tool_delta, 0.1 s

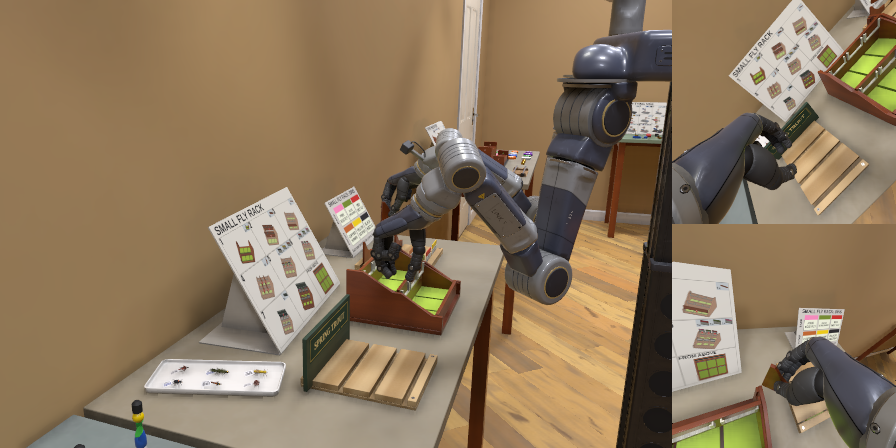R 140 370 1475, -32 94 -13, -50 -5 86, 1, tips 15 38 125, 24 54 125, 7 54 126, -10 43 56, -22 42 51. L 114 357 981, 0 100 0, 81 0 -59, 24, tips 15 -27 124, 23 -66 126, 7 -66 125, -10 -40 66, -22 -39 59. Base. Camera 576, 0 26 96, 100 0 0

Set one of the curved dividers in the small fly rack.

R516472504493499518499t502521492i498492497m499490495r500500500l501499501 L500500500500500500501t500501500i499499500r500500499l500500500
